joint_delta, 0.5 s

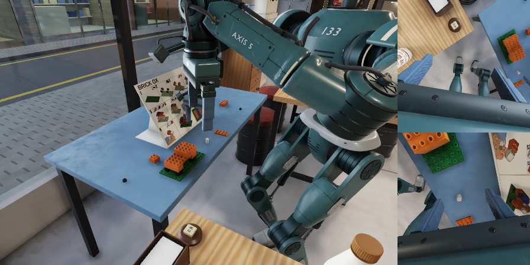R joints 76 55 -96 109 -104 76 20, 416 -238 120, 0 0 -100, 60 -80 0, 78. L joints 85 30 -61 84 83 -116 51, 512 169 359, 0 0 -100, 0 -100 0, 110. Torso joints 379. Base. Camera 633 614 575, -22 -84 -50, -97 26 0

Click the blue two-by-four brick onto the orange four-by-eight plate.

R464710494615476456503504 L500500500501500500501500
